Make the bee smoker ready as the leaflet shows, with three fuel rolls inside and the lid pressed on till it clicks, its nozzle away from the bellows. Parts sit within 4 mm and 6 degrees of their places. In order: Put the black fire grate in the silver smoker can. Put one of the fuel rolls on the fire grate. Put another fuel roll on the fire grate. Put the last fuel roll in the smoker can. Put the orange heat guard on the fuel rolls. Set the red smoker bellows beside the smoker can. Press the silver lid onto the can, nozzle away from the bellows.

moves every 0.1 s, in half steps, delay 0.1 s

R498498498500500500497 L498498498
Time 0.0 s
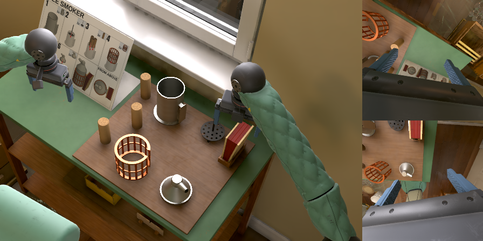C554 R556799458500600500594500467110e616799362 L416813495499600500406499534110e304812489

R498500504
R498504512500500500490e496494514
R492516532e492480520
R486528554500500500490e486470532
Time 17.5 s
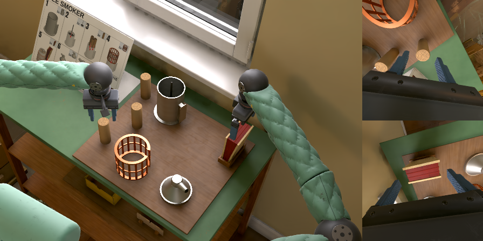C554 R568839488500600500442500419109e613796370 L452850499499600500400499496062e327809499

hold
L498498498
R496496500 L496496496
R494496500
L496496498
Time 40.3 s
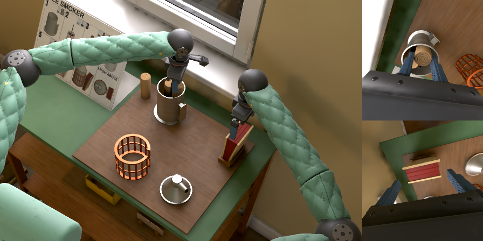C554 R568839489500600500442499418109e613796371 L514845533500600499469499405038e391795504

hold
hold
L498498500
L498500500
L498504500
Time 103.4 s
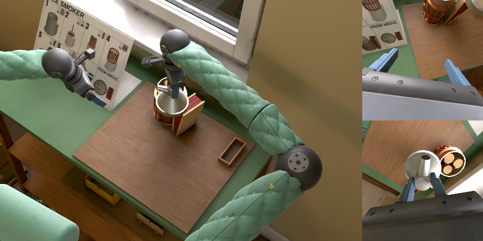C554 R510819509500600500477500597037e586769407 L448829511544587522547499412110e299793483

R500500542502536500500
R500502544502536500500
R500500544502536500500
R498500546502536500500e464498540
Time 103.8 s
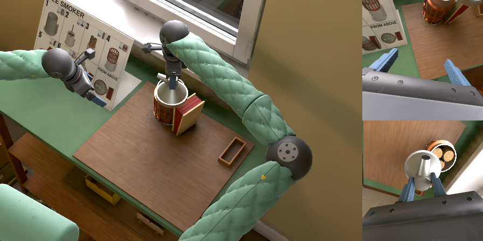C554 R509820518501600501501499600037e582768412 L448829511544587522547499412110e299793483

R498500546500536500500
R496500546500536502500
R496500540502534502500
R500500530502532500500
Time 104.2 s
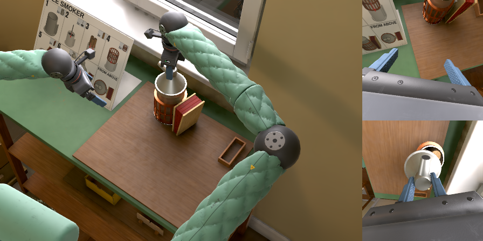C554 R508820529500600500529500596037e575767419 L448829511544587522547499412110e299793483

R502500522502526500500
R502502516500522500500
R502500510500514500500
R500500506500508500500
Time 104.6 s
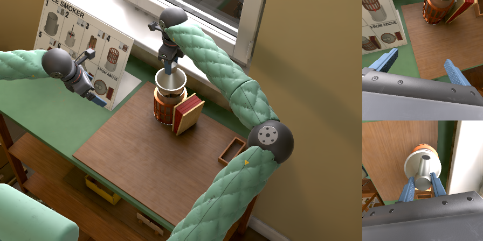C554 R509821534500600501546499589037e571766422 L448829511544587522547499411110e299793483

R500498502
hold
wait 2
R500496498
hold
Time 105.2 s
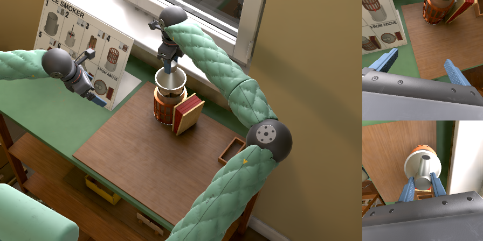C554 R508822535500600501548499588037e570766423 L448829511544587522547499411110e299793483

R500500498
R502504496
R504510496
R506512498
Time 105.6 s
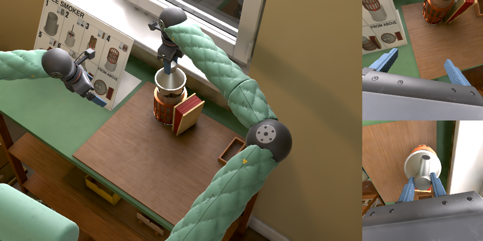C554 R508823535500600501548499588037e570767423 L448829511544587522547499412110e299793483

R504510498
R502508498
R502510496
R502510496
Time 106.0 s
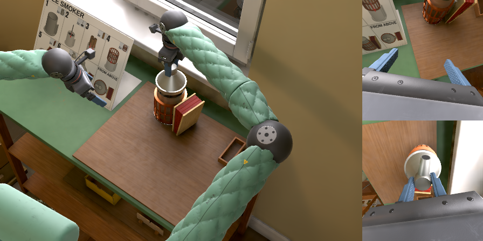C554 R509826535500600501548499588037e571768423 L448829511544587522547499411110e299793483

R502508498
R500506498
hold
R500498496
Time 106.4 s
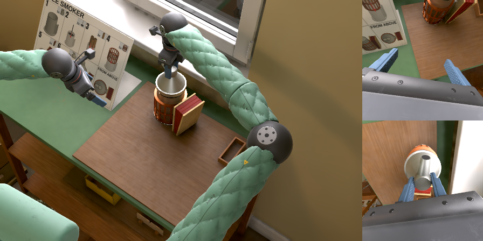C554 R509828535500600501548499588037e571770424 L448829511544587522547499411110e299793483

R502498496
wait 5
R502496496
hold
R502496496
hold
hold
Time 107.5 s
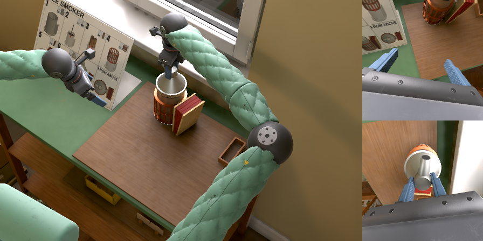C554 R509829535500600501548499588037e572770423 L448829511544587522547499411110e299793483

hold
R500498498
R500502496
R500502496
R502502496
R502502496
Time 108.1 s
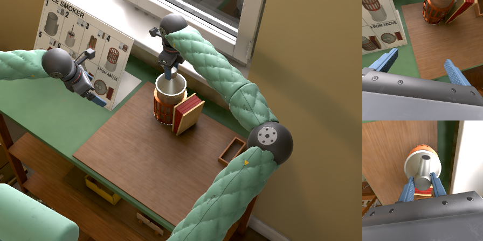C554 R509830535500600501548499588037e572770424 L448829511544587522547499411110e299793483

R500502498
R500500498
hold
R502498496
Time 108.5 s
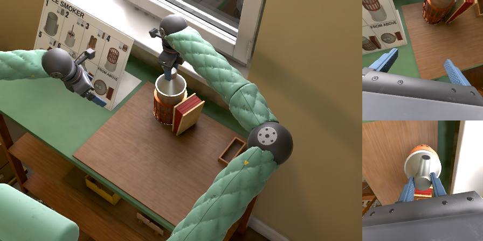C554 R509831535500600501548499588037e572770424 L448829511544587522547499411110e299793483

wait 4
R502498498
hold
R502498498
R502500498
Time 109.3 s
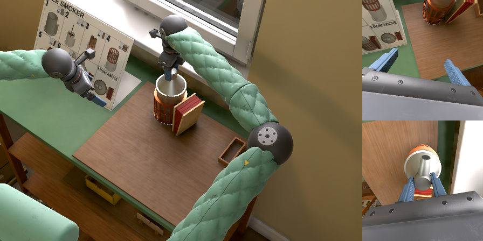C554 R509831535500600501548499588037e572771424 L448829511544587522547499411110e299793483

R502502498
R502502498
R500502498
hold
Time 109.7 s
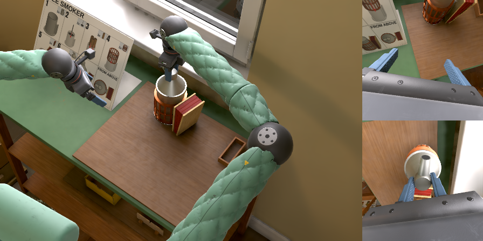C554 R509832535500600501548499588037e572771424 L448829511544587522547499411110e299793483

R500498496
hold
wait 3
R500498498
R500502498
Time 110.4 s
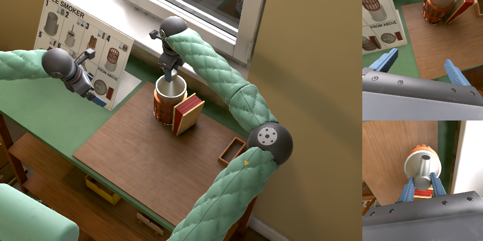C554 R509833535500600501548499588037e572771424 L448829511544587522547499411110e299793483

R502504498
R504504496
R502502496
R502504496
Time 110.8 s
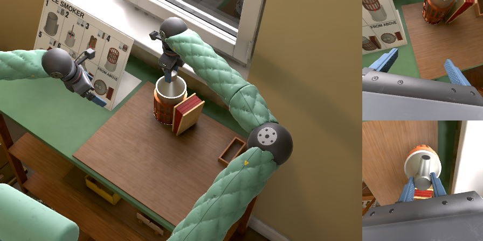C554 R509834535500600500548499588037e572772424 L448829511544587522547499411110e299793483

R502508498
R502510498
hold
hold
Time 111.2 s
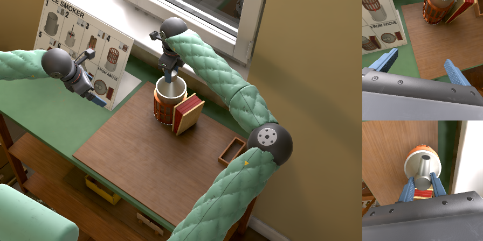C554 R509834535500600501548499588037e572772424 L448829511544587522547499411110e299793483

R502510496
hold
R502512498
R502514498
R502516498
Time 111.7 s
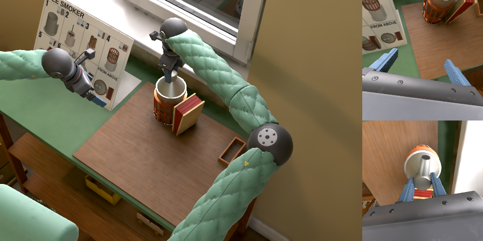C554 R509834535500600501548499588037e572772424 L448829511544587522547499412110e299793483

hold
R502518496
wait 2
R502518498
R500516498
R502512498
R502508498
R502502496
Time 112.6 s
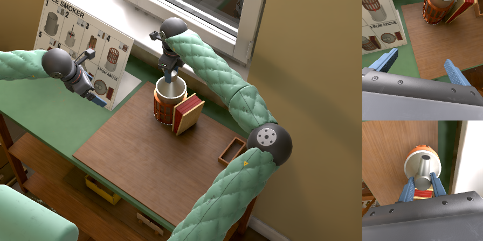C554 R509834535500600500548500588037e572773425 L448829511544587522547499411110e299793483

R502498496
R502494496
R502490494
R502488494
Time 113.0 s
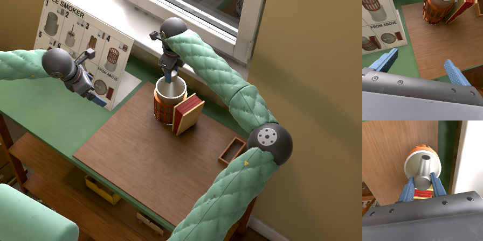C554 R509834535500600500548500588037e572772424 L448829511544587522547499411110e299793483

hold
R500488496
hold
hold
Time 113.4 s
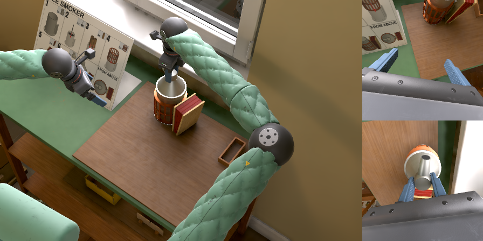C554 R509833535500600501548499588037e572772424 L448829511544587522547499411110e299793483

R502498498
hold
hold
hold
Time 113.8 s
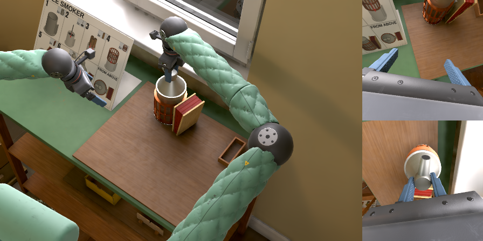C554 R509833535500600501548499588037e572772424 L448829511544587522547499411110e299793483

R500494496e488502512
R502490498
R504486500
R502486498
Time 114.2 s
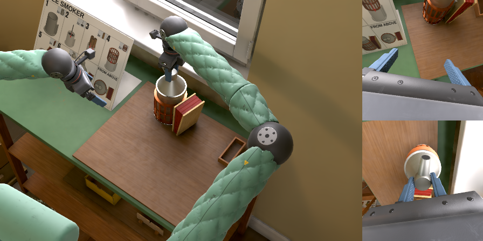C554 R509832535500600501548499588037e572770424 L448829511544587522547499411110e299793483

R502488498
R500490498
R500490498
hold
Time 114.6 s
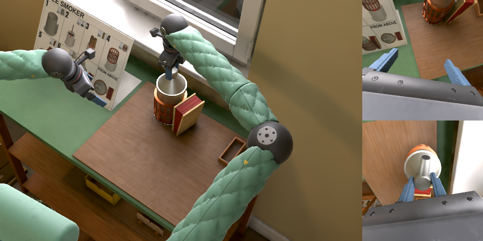C554 R509830535500600501548499588037e571770424 L448829511544587522547499411110e299793483

hold
hold
R500498496
R500500496
R502500498
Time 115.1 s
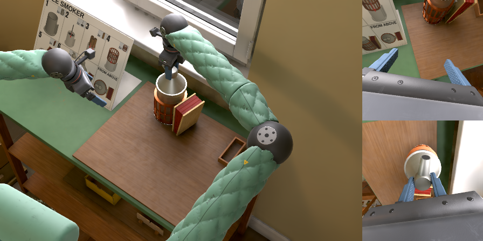C554 R509830535500600501548499588037e571770424 L448829511544587522547499411110e299793483

R502500498
R500502496
R500504496
R500504496
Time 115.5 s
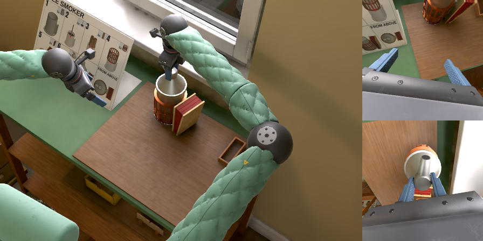C554 R509831535500600501548499588037e571770424 L448829511544587522547499411110e299793483

R502504496
R502502498
R500502498
hold
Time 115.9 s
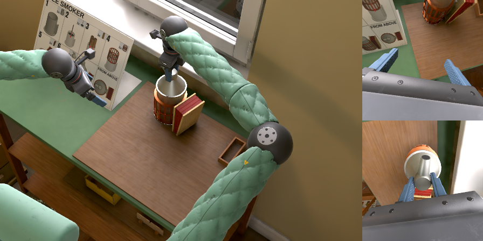C554 R509832535500600501548499588037e572771424 L448829511544587522547499411110e299793483

hold
hold
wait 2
R500500498
R500502498
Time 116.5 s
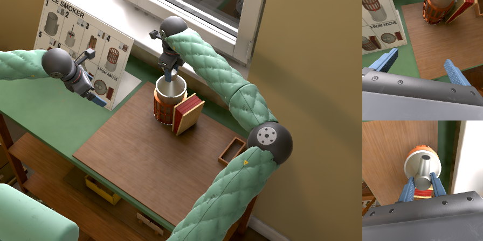C554 R509833535500600501548499588037e572771424 L448829511544587522547499411110e299793483

R502504496
R500504496
R500506496
R500508496
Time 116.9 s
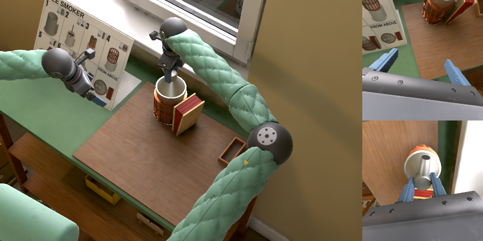C554 R509834535501600501548499588037e572771424 L448829511544587522547499411110e299793483

R500512498
R502514498
R502518500
R500520500
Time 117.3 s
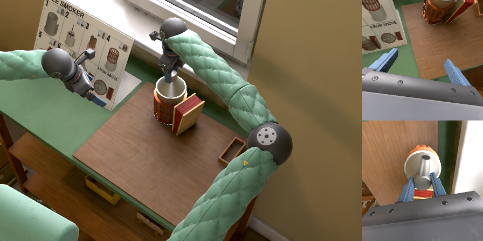C554 R509834535500600500548499588037e572772424 L448829511544587522547499411110e299793483

R502522498
R502526498
R500528498
R500530498
R500532498
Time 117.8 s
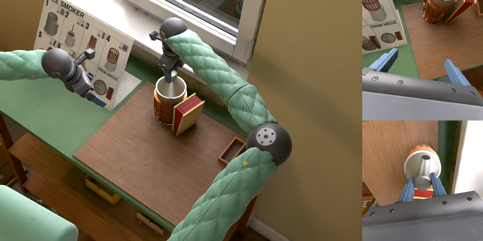C554 R509834535500600501548499588037e572772425 L448829511544587522547499411110e299793483

R502532498
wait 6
R502528496
R502526498
R502522498
R502518498
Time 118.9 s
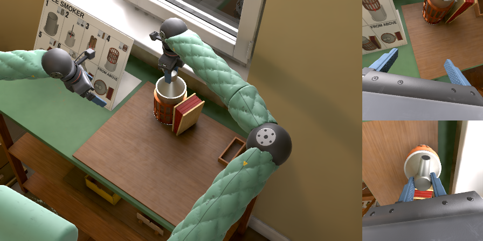C554 R509834535500600501548500588037e572772425 L448829511544587522547499411110e299793483

R500516498
R500512496
R500508496
R500502496
R500498496
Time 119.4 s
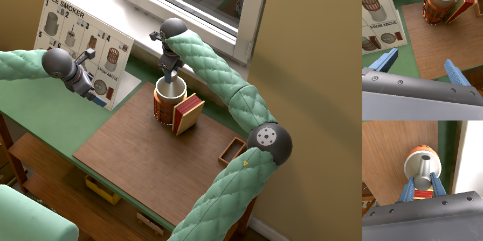C554 R509834535500600500548500588037e572772424 L448829511544587522547499411110e299793483

R500496496
R500492496
hold
R500490496
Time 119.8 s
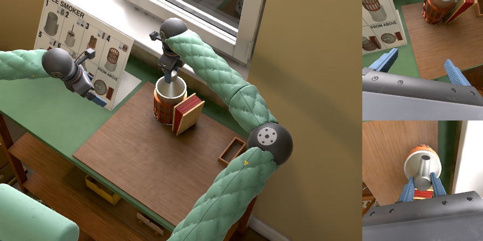C554 R509834535500600501548499588037e572772424 L448829511544587522547499411110e299793483

hold
hold
hold
hold
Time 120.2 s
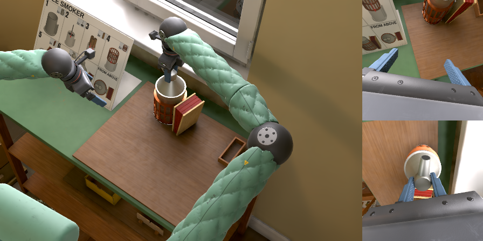C554 R509833535500600501548499588037e572771424 L448829511544587522547499411110e299793483

hold
hold
hold
R502492498
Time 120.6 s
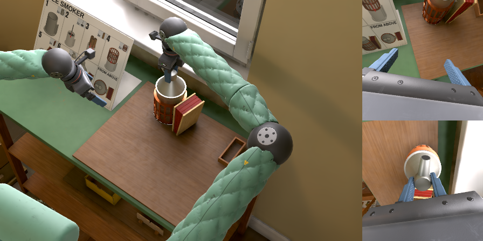C554 R509834535500600501548499588037e572771424 L448829511544587522547499411110e299793483

R502490498
R500488498
R500486496
R502482496
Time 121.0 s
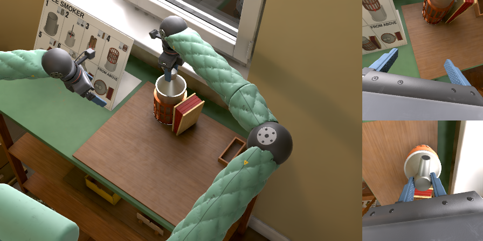C554 R509832535500600501548499588037e572771424 L448829511544587522547499411110e299793483

R502478496500502500500
R500474496
R500472496
R500472496
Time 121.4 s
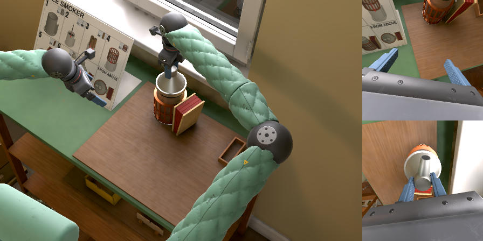C554 R509827535500600500549499587037e571769423 L448829511544587522547499411110e299793483

R500478496500502500500
R500486498
hold
R502496498
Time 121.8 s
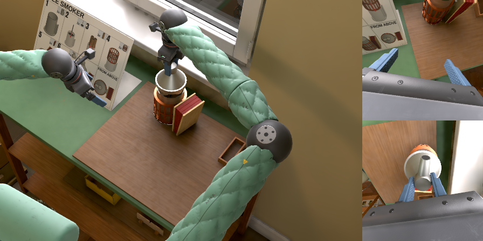C554 R509824535501600500549499587037e570768423 L448829511544587522547499411110e299793483

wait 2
R500498496
R500500496
R500506498
R502512498
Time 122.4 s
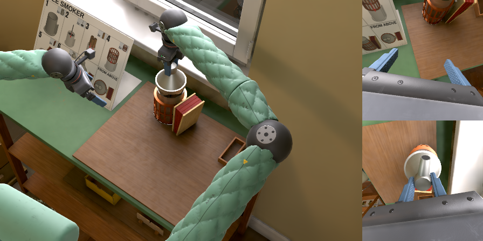C554 R509825535501600500549499587037e571768423 L448829511544587522547499411110e299793483

R502514498
R502512498
R502512498
R502510498
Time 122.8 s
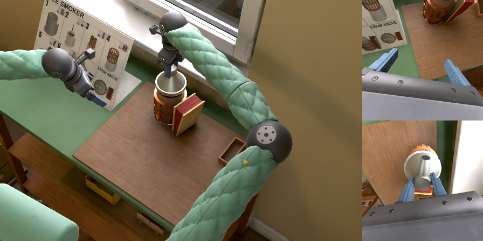C554 R509828535501600500549499587037e571769424 L448829511544587522547499412110e299793483

R502508498
hold
R500500496
hold
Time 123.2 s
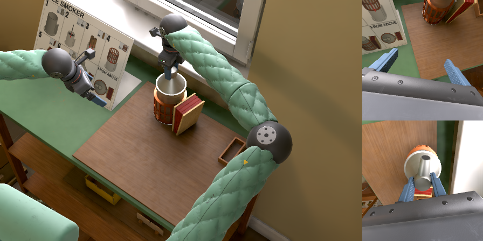C554 R509830535501600500549499587037e571770424 L448829511544587522547499411110e299793483

hold
hold
R502498498
hold
R502500498
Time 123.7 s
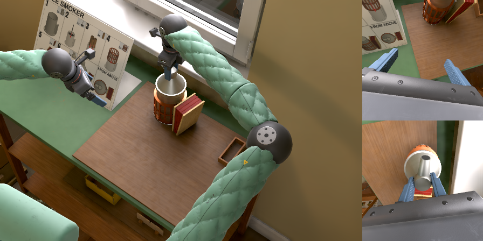C554 R509831535501600500549499587037e571770424 L448829511544587522547499412110e299793483

R502500498
R504502498
R502502496
R502504496
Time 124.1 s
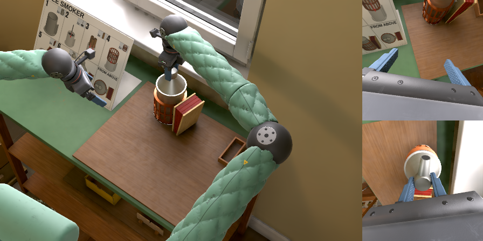C554 R509832535501600500549499587037e571771424 L448829511544587522547499411110e299793483

R502504496
R502504496
R502506496
R502506496
